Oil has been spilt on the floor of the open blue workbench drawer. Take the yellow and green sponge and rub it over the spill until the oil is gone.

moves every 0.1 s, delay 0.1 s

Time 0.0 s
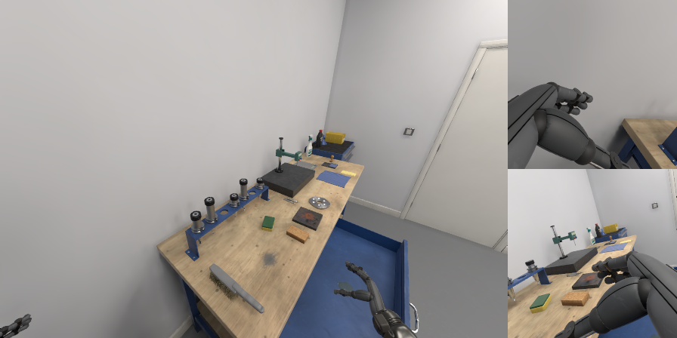C525 R571633335434531568565478573081t513490603i518589604m503589605r489590602e580569237 L367631299554534577582502442080t513510603i518411604m503411605r489410602e403559224 E449525

hold
E490510
E467534
E440562
E425577
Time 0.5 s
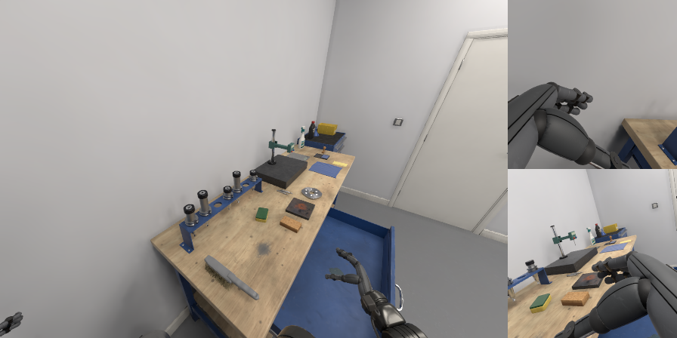C530 R563631341429531563559478577081t513490603i518589604m503589605r489590602e579567243 L362629289548534581586502448080t513510603i518411604m503411605r489410602e404558218 E444529

E431570
E455546
hold
hold
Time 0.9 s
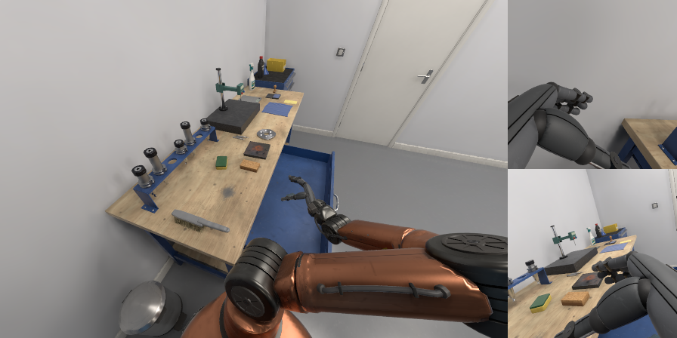C546 R530625356415531542536478591081t513490603i518589604m503589605r489590602e572562266 L351623252524534591596502474080t513510603i518411604m503411605r489410602e410552194 E429545

hold
hold
hold
hold
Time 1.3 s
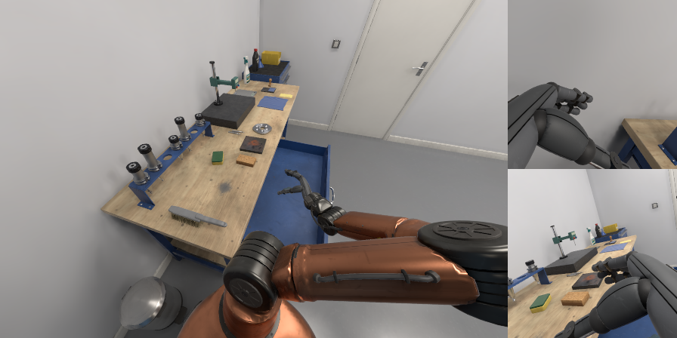C546 R529625356414531541535478591081t513490603i518589604m503589605r489590602e572561267 L350623251523534591597502475080t513510603i518411604m503411605r489410602e410552194 E428546

hold
R501499501
R504498502500500498500
R508497504499501496500
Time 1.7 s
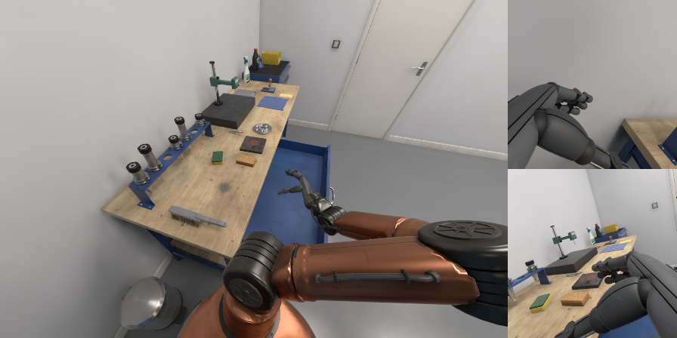C546 R529625356414531541535478591081t513490603i518589604m503589605r489590602e572561267 L350623251523534591597502475080t513510603i518411604m503411605r489410602e410552194 E428546

R511495506498502495500
R514493507498502494500e489482507
R517491509498502492500e486479509
R519489512498502491500e484477511
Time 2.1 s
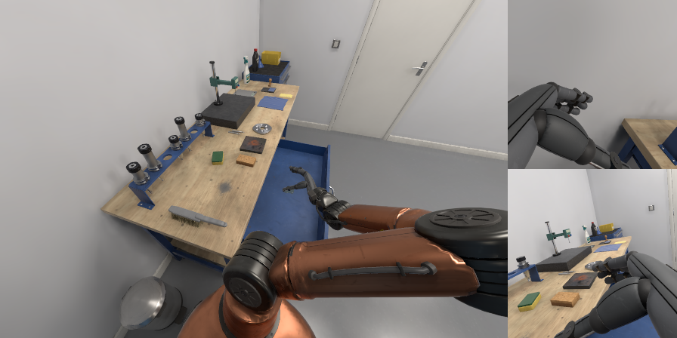C546 R535622360419541542535476591081t513490603i518589604m503589605r489590602e567553270 L350623251523534591597502475080t513510603i518411604m503411605r489410602e410552194 E428546

R520486514497502490500e481475512
R521482516497503489500e477473514
R520480518497503488500e473472517
R518477521497503488500e470472520
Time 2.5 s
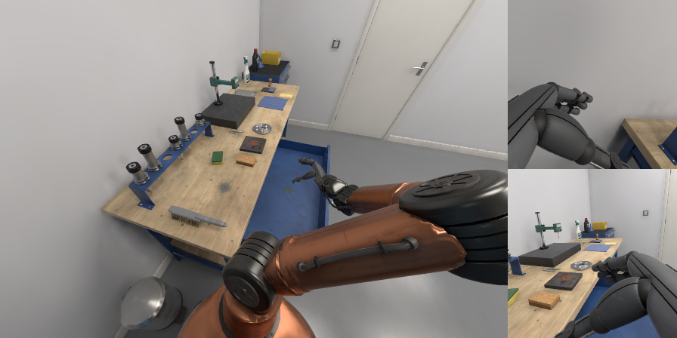C546 R543617366427553543535475590081t513490603i518589604m503589605r489590602e560545274 L350623251523534591597502475080t513510603i518411604m503411605r489410602e410552194 E428546

R515475524497502487500e466473523
R511474527496502487500e463476525
R507474530496502487500e461479528
R501475532496502487500e459482531
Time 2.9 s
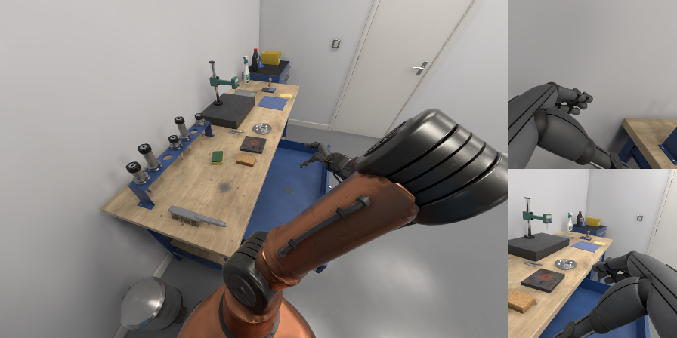C546 R549606377440569541532473591081t513490603i518589604m503589605r489590602e546533284 L350623251523534591597502475080t513510603i518411604m503411605r489410602e410551194 E428546

R495477535496501487500e457486534
R489481538496500487500e455491537
R483487540496500488500e455497539
R478494541495499490500e456503540
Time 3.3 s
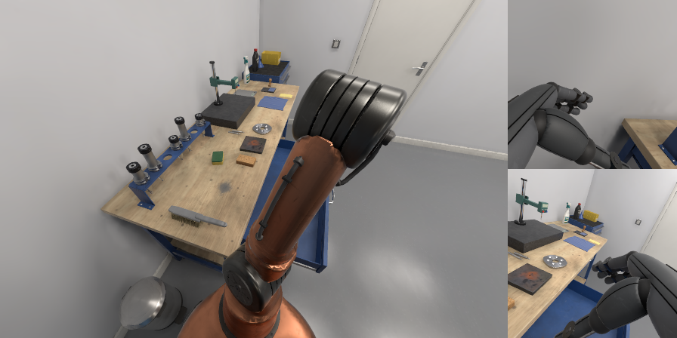C546 R546598392455581537528473592081t513490603i518589604m503589605r489590602e527527298 L350623251523534591597502475080t513510603i518411604m503411605r489410602e410552194 E428546

R473500543495498491500e458510541
R467503547497497492500e459515541
R460508551498496494500e462520541
R451511553500493496500
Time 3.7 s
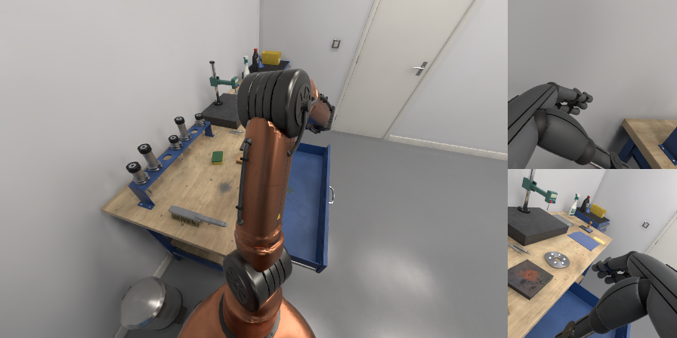C546 R533599411464588530521476595081t513490603i518589604m503589605r489590602e508531316 L350623251523534591597502475080t513510603i518411604m503411605r489410602e410552194 E428546

R445517551500492499500
R441525547500492502500
R442532541499492504500
R443538534498492506500
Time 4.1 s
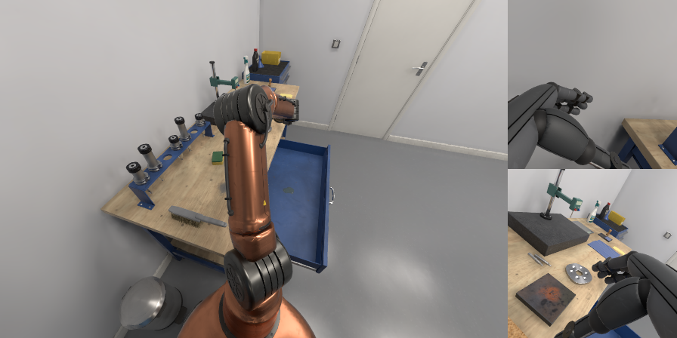C546 R505610434460589523508478597081t513490603i518589604m503589605r489590602e492547336 L350623251523534591597502475080t513510603i518411604m503411605r489410602e410552194 E428546

R447541527497493507500
R452542521497494508500
R457541515496495508500
R463539511496496508500
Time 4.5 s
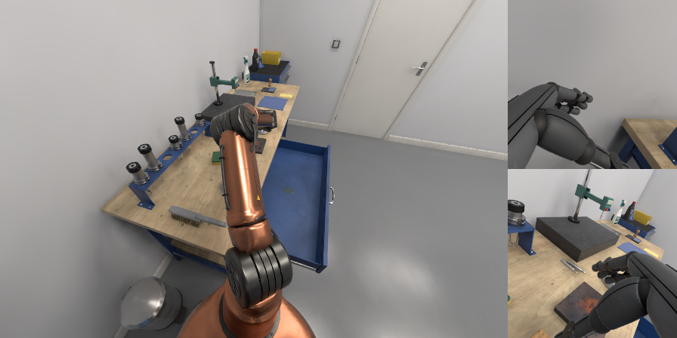C546 R483629443448584513501485599081t513490603i518589604m503589605r489590602e487564346 L350623251523534591597502475080t513510603i518411604m503411605r489410602e410552194 E428546

R469535507496497508500
R474531504497498507500
R479527502497499506500
R484521501497499505500
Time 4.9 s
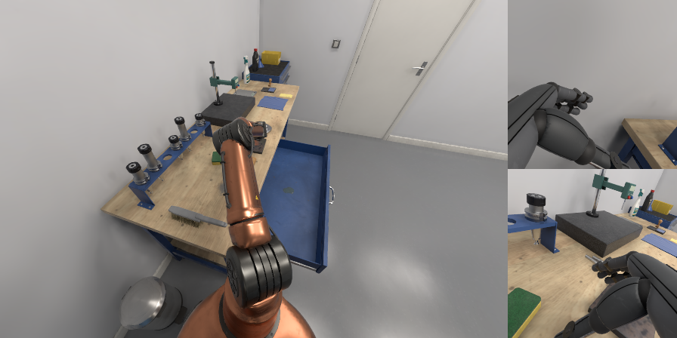C546 R472641444440580507499490599081t513490603i518589604m503589605r489590602e486573350 L350623251523534591597502475080t513510603i518411604m503411605r489410602e410552193 E428546

R488515501498499504500
R493509500499499503500
R497504500
hold
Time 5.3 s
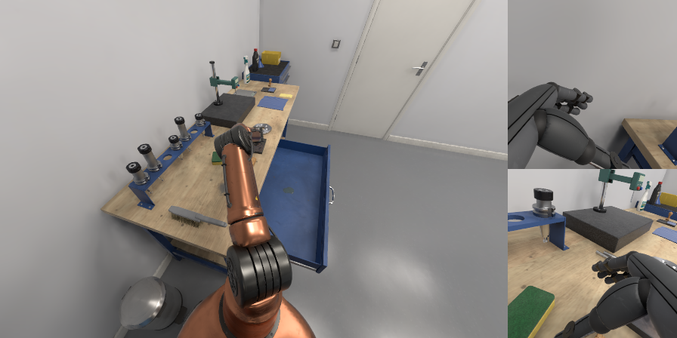C546 R467647445436576504498493600081t513490603i518589604m503589605r489590602e485579352 L350623251523534591597502475080t513510603i518411604m503411605r489410602e410552194 E428546

hold
hold
hold
hold
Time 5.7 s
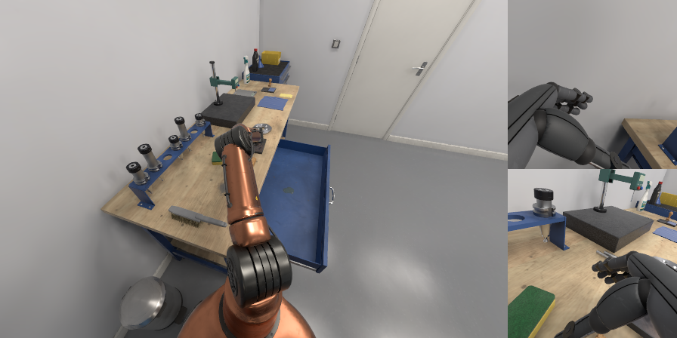C546 R467647445436576504498493600081t513490603i518589604m503589605r489590602e485579352 L350623251523534591597502475080t513510603i518411604m503411605r489410602e410552194 E428546

R501499499
hold
R500499500
R500499500
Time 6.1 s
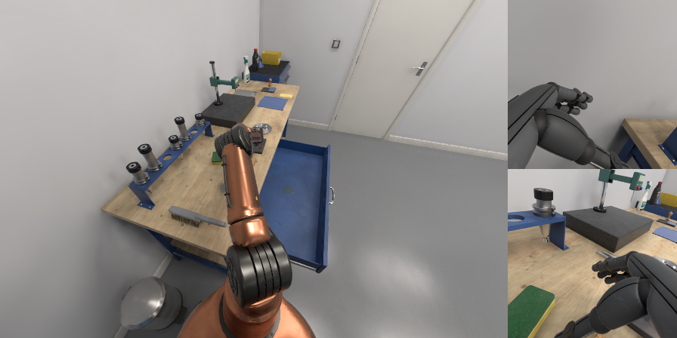C546 R468647444436576504498493600081t513490603i518589604m503589605r489590602e485579352 L350623251523534591597502475080t513510603i518411604m503411605r489410602e410552194 E428546

hold
hold
Rt500497499i500504498m500502499
Rt500490495i500512494m500508496r500505498
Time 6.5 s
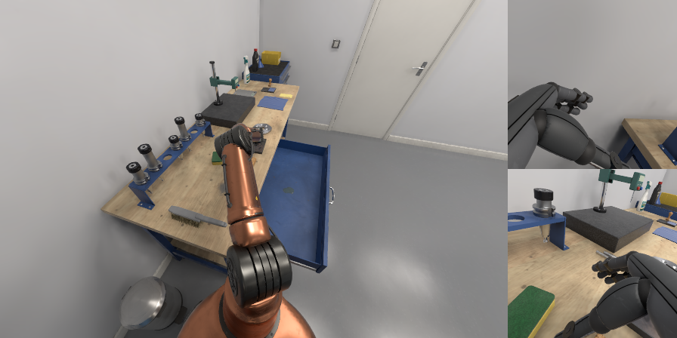C546 R468647445436577504498493600081t513490603i518589604m503590605r489590602e485579352 L350623251523534591597502475080t513510603i518411604m503411605r489410602e410552194 E428546

Rt499484491i500518489m500515491r500509495
Rt498484488i500518487m500517488r500516489
Rt500489490r500516488
Ri500506493m500507494
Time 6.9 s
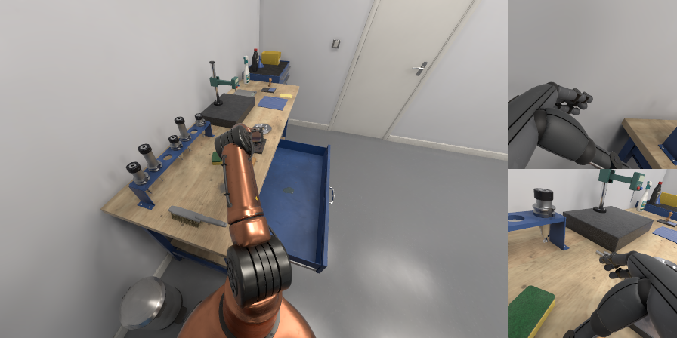C546 R468647445436577504498493600081t511473593i518606594m503606595r489603594e485579352 L350623251523534591597502475080t513510603i518411604m503411605r489410602e410552194 E428546

hold
Ri500501499r500502498
R498502500
R490509500
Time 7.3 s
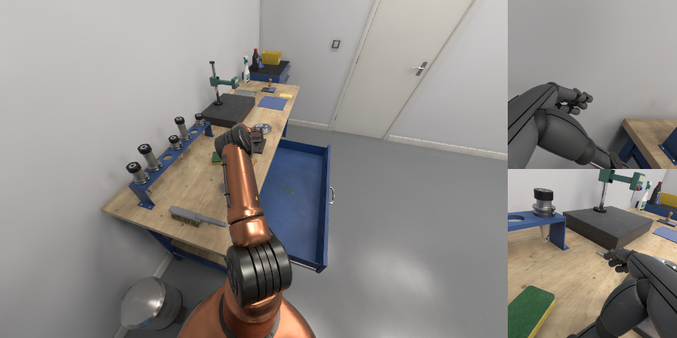C546 R467647445436577504498493600081t512469589i518610590m503611591r489611588e485579352 L350623251523534591597502475080t513510603i518411604m503411605r489410602e410552194 E428546

R481517499
R472525499
R467530500
R465533500
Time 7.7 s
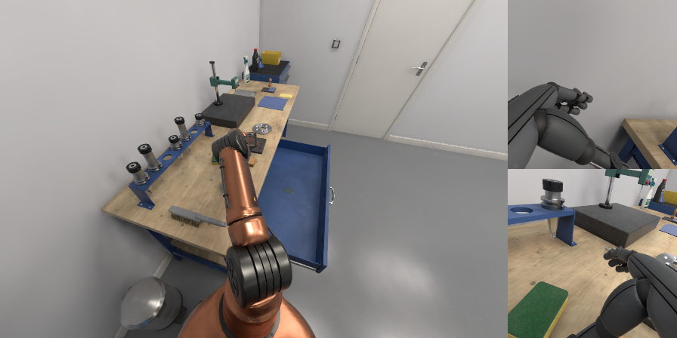C546 R458656444436576504498493600081t512469589i518610590m503611591r489611587e482583352 L350623251523534591597502475080t513510603i518411604m503411605r489410602e410552194 E428546

R467532500
R474527501
R479522501
R485517501
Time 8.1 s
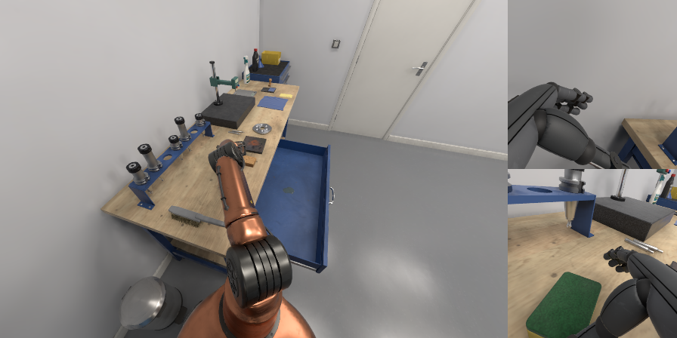C546 R445669444436576504498493600081t512469589i518610590m503611591r489611587e477597353 L350623251523534591597502475080t513510603i518411604m503411605r489410602e410552194 E428546

R489514501
R494507500
R498502500
hold
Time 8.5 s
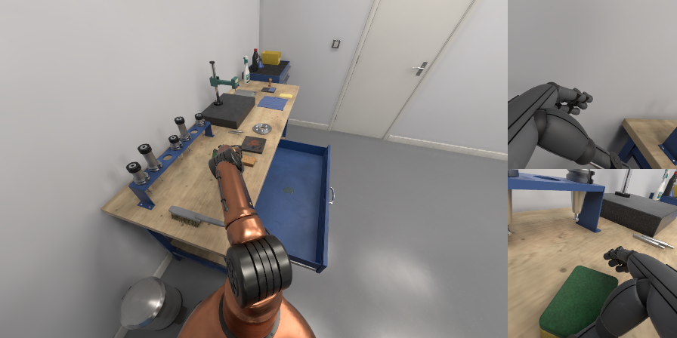C546 R441673444436576505498493600081t512469589i518610590m503611591r489611587e477601352 L350623251523534591597502475080t513510603i518411604m503411605r489410602e410552193 E428546

hold
Rt500503504i500492506m500493506r500493506
Rt500511509i500488509m500488509r500488509
Rt500511509i500488509m500488509r500488509
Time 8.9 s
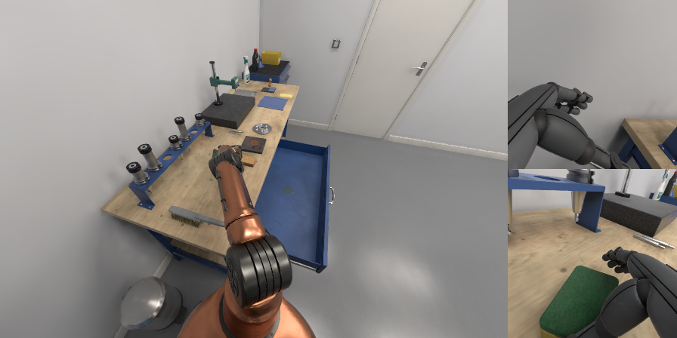C546 R441673445436576505498493600081t512473593i518603595m503604596r489605593e477601353 L350623251523534591597502475080t513510603i518411604m503411605r489410602e410552194 E428546

Ri500488508m500487508r500488508
Rt500504503i500488507m500488506r500488506
Rt500504502i500493504m500489504r500489504
Rt500505503i500494503m500495502r500496502
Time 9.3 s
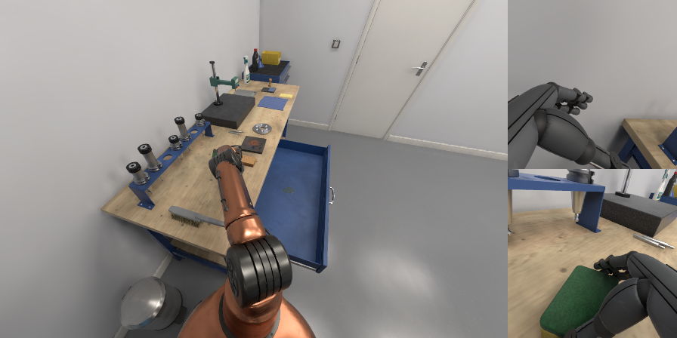C546 R441673445436576505498493600081t512482600i518590604m503589605r489590601e477601353 L350623251523534591597502475080t513510603i518411604m503411605r489410602e410552194 E428546

Rt500508504i500495502m500496501r500496501
R501497499t500509504i500497501
R501486499t500505502m500500499r500495500
R503474499t500510503i500495501m500498500r500494500
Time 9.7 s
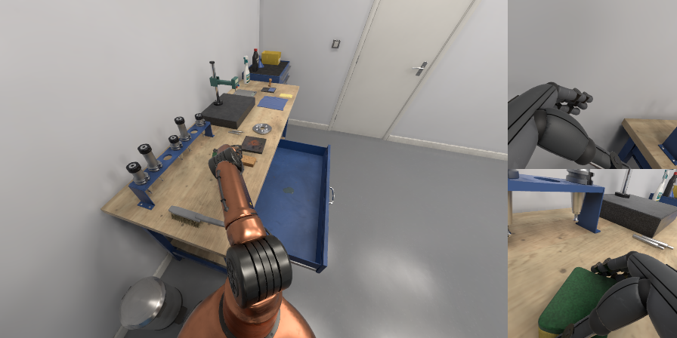C546 R442671444436576505498493600081t513488603i518586605m503587605r489586602e476599352 L350623251523534591597502475080t513510603i518411604m503411605r489410602e410552193 E428546

R513463496500503500500t500518504i500491502m500495501e495462495
R525462492500507500500t500523504i500489502m500493501r500496500
R537472488500511500500t500521503i500491500m500493500r500495500
R547485485500514500500t500511501i500497499m500496499
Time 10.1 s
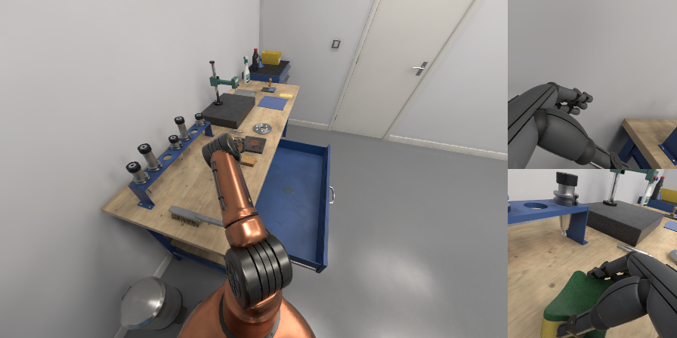C546 R449658443436576509506492600064t513501606i517574608m503582606r489583602e475586351 L351623251523534591597502475080t513510603i518411604m503411605r489410602e411552194 E428546

R551495484500515500500t499502500i500503498m500499499r500495501
R551499484500515500500t499497500i500505498m500501500
R551500483500514500500t499497500i500504498r500496500
R552500483499515500500t499499500i500503499r500496500
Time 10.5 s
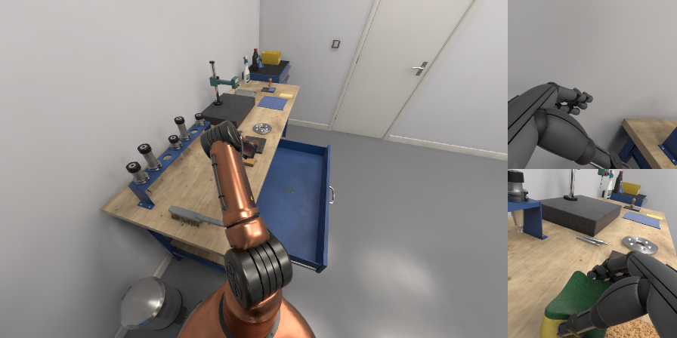C546 R473655436440576525530492595069t513498606i517577606m503582605r489580602e478571347 L350623251523534591597502475080t513510603i518411604m503411605r489410602e411551194 E428546

R553500484499515500500t499500500
R552500484500515500500t499500500i500501500
R551500484500515500500t499500500
R551500484500515499500i500501500m500501500
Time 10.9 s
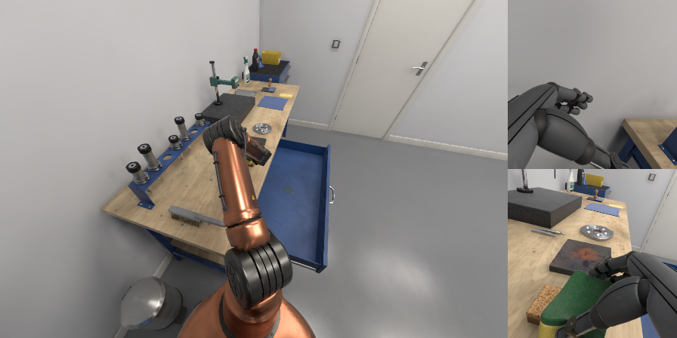C546 R493656430446576536548493587074t513494605i517579606m503582605r489580602e480568347 L350623251523534591597502475080t513510603i518411604m503411605r489410602e410551194 E428546

R551500484500515499500
R550500484500515500500t500502501
R551500484500515500500
R551500485500515500500
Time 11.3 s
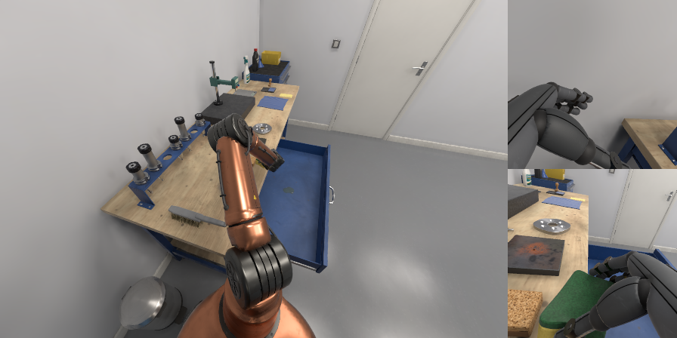C546 R519656423457576548568492573078t513492604i517581606m503583605r489580602e485568347 L350623251523534591597502475080t513510603i518411604m503411605r489410602e410551194 E428546

R551500484500515500500
R550500484500515500500
R548500485500515500500
R545500487500514500500e515501503
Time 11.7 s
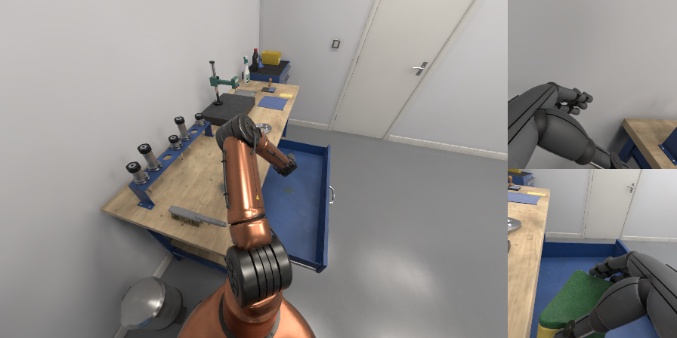C546 R538656418467576556581493558078t513492604i517581606m503583605r489580602e489569349 L350623251523534591597502475080t513510603i518411604m503411605r489410602e410551194 E428546

R534500490500510500500
R522499493500506500500
R510500496500503499500
hold
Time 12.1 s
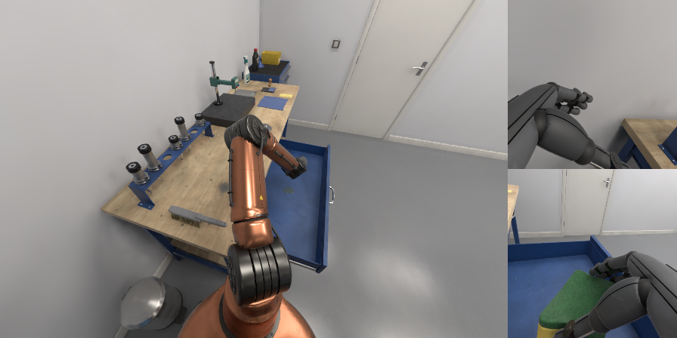C546 R552656414475576560588492546078t513492604i517581606m503583605r489580602e494570350 L350623251523534591597502475080t513510603i518411604m503411605r489410602e410552194 E428546

hold
hold
hold
R500502500e501502500 L500502500e500503500
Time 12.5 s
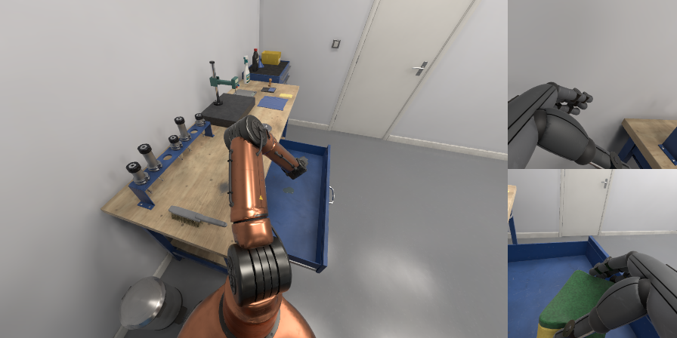C546 R552656414476577560588492546078t513492604i517581606m503583605r489580602e494570350 L350623251523534591597502475080t513510603i518411604m503411605r489410602e410552194 E428546

R500508500e501507500 L500508500e500508500
R500514500e501514500 L500514500e500514500
R500519500e500519500 L500519500e500519500
R500522500e500523501 L500523500e499522500
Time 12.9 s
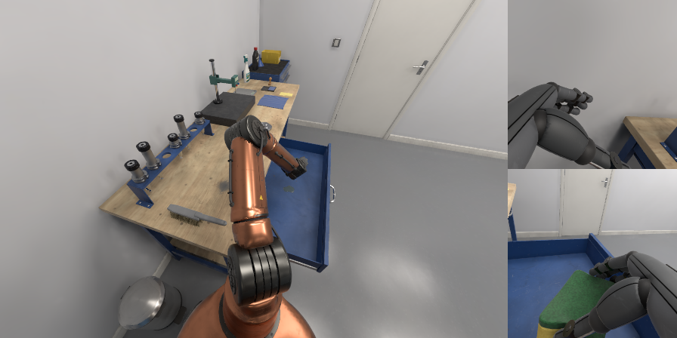C546 R552657414476577560588492546078t513492604i517581606m503583605r489580602e494570350 L350624251523534591597502475080t513510603i518411604m503411605r489410602e410552194 E428546

R500525500e499525502 L500525500e498524500
R500523500e500523501 L500523500e499522500
R500520500e500520500 L501520500e500520500
R501519500e500520500 L501519500e500520500
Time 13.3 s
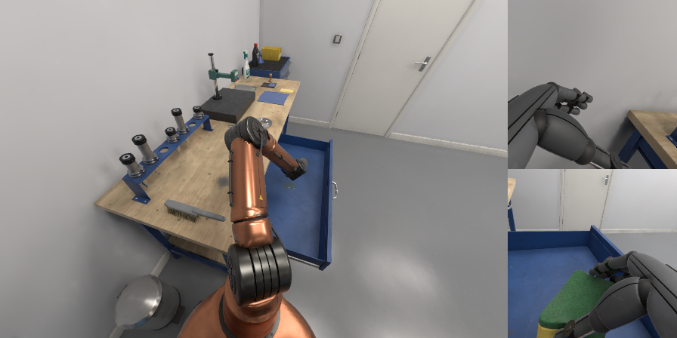C546 R552658414476576560588492546078t513492604i517581606m503583605r489580602e494571351 L350625251523534591597502475080t513510603i518411604m503411605r489410602e410553194 E428546

R501520500e500521500 L500520500e500521501
R500521500e500521500 L500521500e500521501
R500520500e500520500 L500520500e500520500
R500519499e500519500 L500519499e501519499
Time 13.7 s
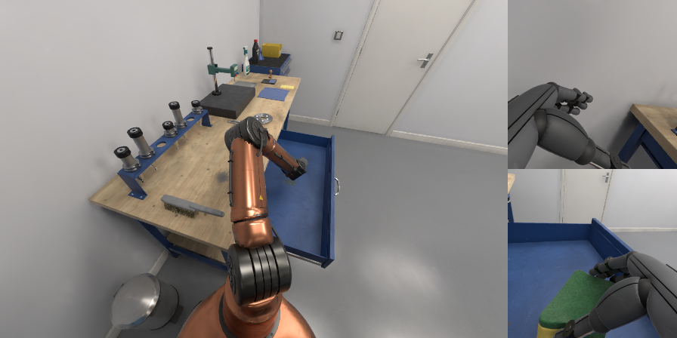C546 R552658414476577560588492546078t513492604i517581606m503583605r489580602e494571351 L350625251523534591597502475080t513510603i518411604m503411605r489410602e410552194 E428546

R500519499e500520500 L500519499e500520500
R500520500500500501500e499521500 L501520500e500520500
R500520500e500521500 L500521500e500521500
R500520500e500520500 L500520500e500521500
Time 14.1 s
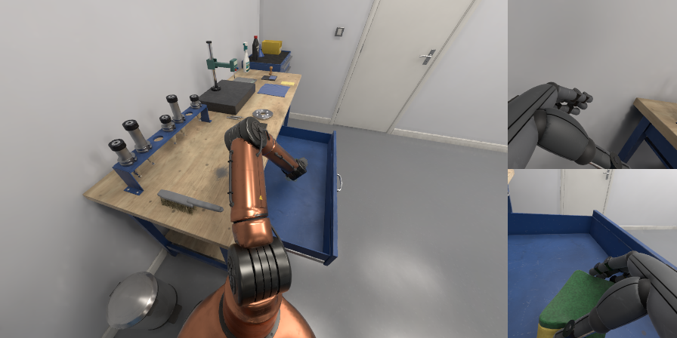C546 R552658414475576560588493546078t513492604i517581606m503583605r489580602e494571351 L351625251523534591597502475080t513510603i518411604m503411605r489410602e410552194 E428546

R500519500e500519500 L500519500e501520500
R500519500e500519500 L500519500e501520500
R500521500e500520500 L500520500e500521500
R500521500e500521500 L500520500e500520500
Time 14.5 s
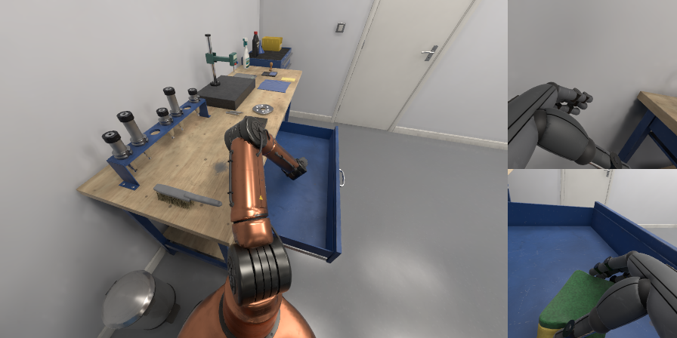C546 R552658414475576560588493546078t513492604i517581606m503583605r489580602e494570351 L350625251523534591597502475080t513510603i518411604m503411605r489410602e410551194 E428546

R500519500e500520500 L501520500e500520500
R500516499e500516498 L501516499e502518500
R500511499e500511498 L500510499e503513499
R501505500e500506499 L500505500e502507499
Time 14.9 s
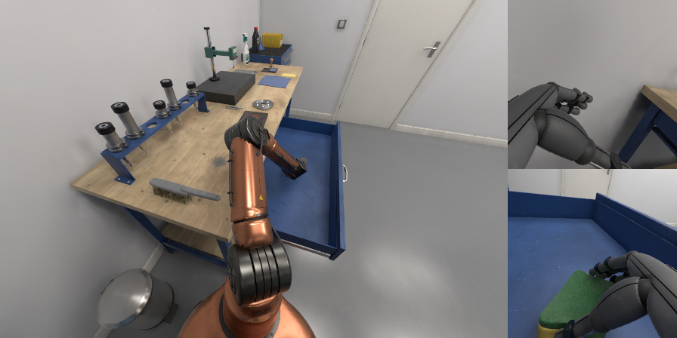C546 R552657414475576559588493546078t513492604i517581606m503583605r489580602e494570350 L351624251523534591597502474080t513510603i518411604m503411605r489410602e410551194 E428546

Re500502500
hold
hold
hold
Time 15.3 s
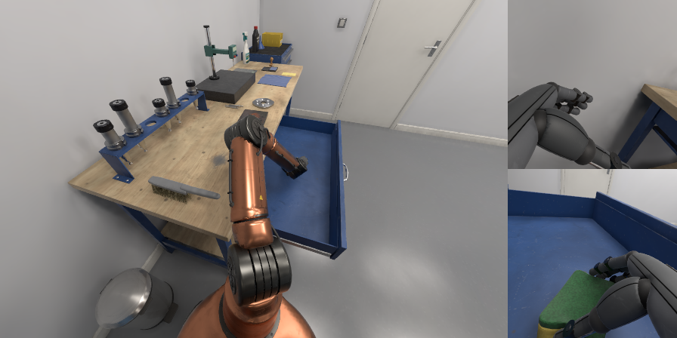C546 R552656414475576560588493546078t513492604i517581606m503583605r489580602e494570350 L351623251523534591597502475080t513510603i518411604m503411605r489410602e410551193 E428546

R502511500
R504520501
R503519501t499503501
R501511501
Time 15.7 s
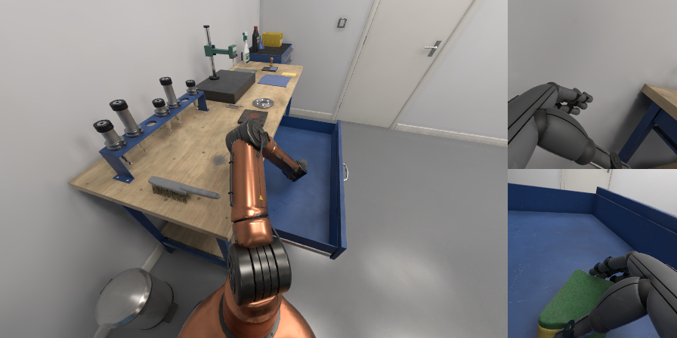C546 R553661415475576559588493546078t514491604i517581606m503583605r489580602e494574352 L350623251523534591597502475080t513510603i518411604m503411605r489410602e410552193 E428546

R496505504t499506502m500498500
R493503508t499511503i500496500m500497500
R495503512t499512503
R501503513t499508502i500497500
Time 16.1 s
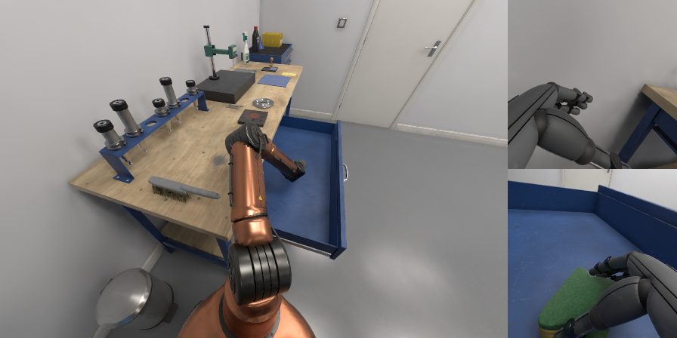C546 R551663417475576560588493546077t514492604i517580606m503583605r489579602e494577353 L350623251523534591597502475080t513510603i518411604m503411605r489410602e410552194 E428546

R508502510t499506501i500499500m500499500
R513502505t498504501
R514502497r500497500
R512501490
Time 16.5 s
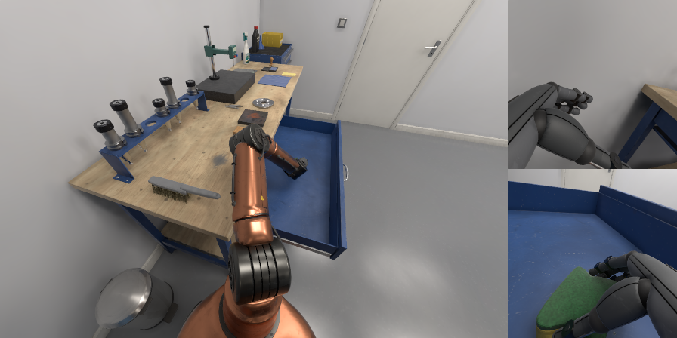C546 R556663420475576560588493547078t515490604i517580605m503582605r489578602e497579353 L351623251523534591597502475080t513510603i518411604m503411605r489410602e411552194 E428546

R506501484t498506501i500499500e503496499
R498501482e497495498
R488502486t497504501e490495498
R482502494t497504501e484498498
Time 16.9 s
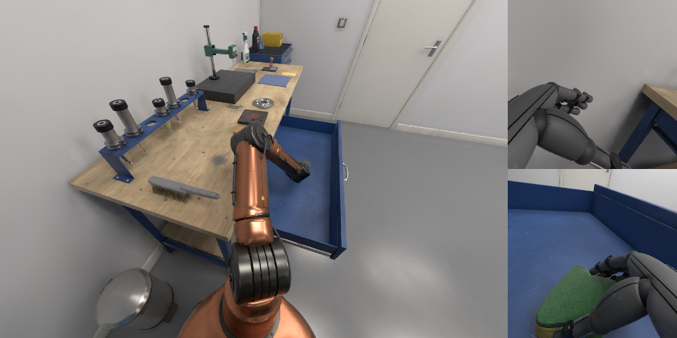C546 R555663413475576560588493546078t515492604i517581605m503583605r489579602e496577353 L350623251523534591597502474080t513510603i518411604m503411605r489410602e410551194 E428546

R481501506e480503499
R484502515r500496501e482508500
R493501521500500500500
R505501521
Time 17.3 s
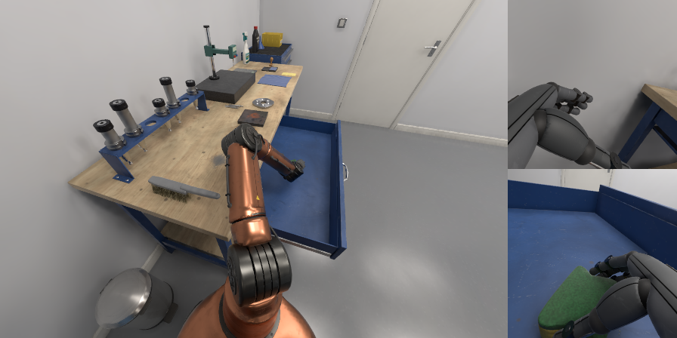C546 R550663417475576560588493546079t514491604i517581605m503583605r489579602e491578353 L351623251523534591597502475080t513510603i518411604m503411605r489410602e411551194 E428546

R516502515
R524502505
R523501492
R517501480
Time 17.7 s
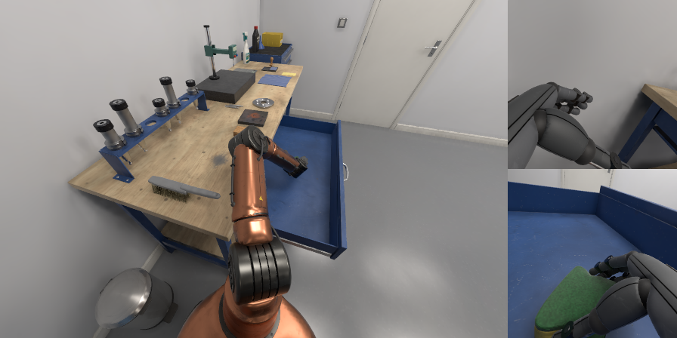C546 R556663422475576560588493546079t515490603i517581605m503582605r489577602e495581354 L350623251523534591597502475080t513510603i518411604m503411605r489410602e411551194 E428546

R504501474
R491501474
R479501483
R472501495
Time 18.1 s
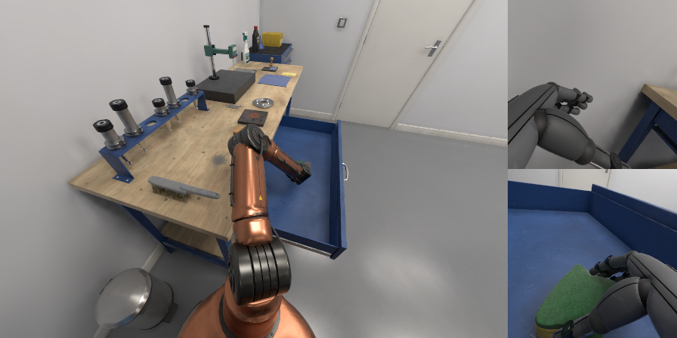C546 R556663412475576560589493546078t515491604i518581605m503583605r489578602e495579353 L350623251523534591597502475080t513510603i518411604m503411605r489410602e411551194 E428546

R473502511e477504498
R481502524e483509500
R496502531
R512501530
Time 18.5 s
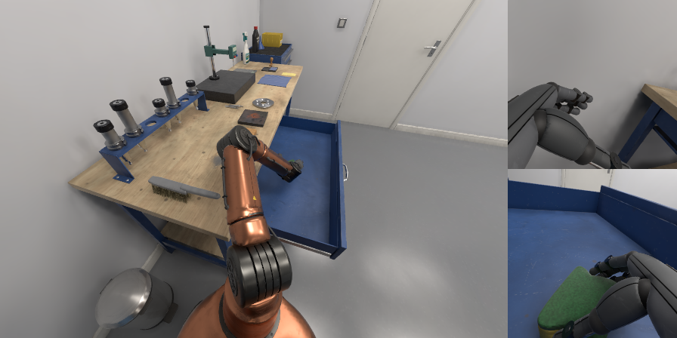C546 R547663418475576560588493546078t514491604i517581605m503583605r489578602e487580353 L351623251523534591597502475080t513510603i518411604m503411605r489410602e411552194 E428546

R526501517
R533501502
R530501485
R520501471
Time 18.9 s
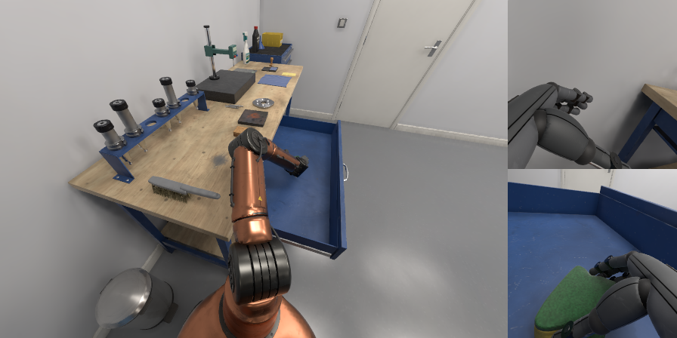C546 R558663423475576560588493546079t515490603i517581605m503582605r489577602e495583354 L351623251523534591597502475080t513510603i518411604m503411605r489410602e410552194 E428546

R501501465
R484501466
R469501481
R462501498e466498494
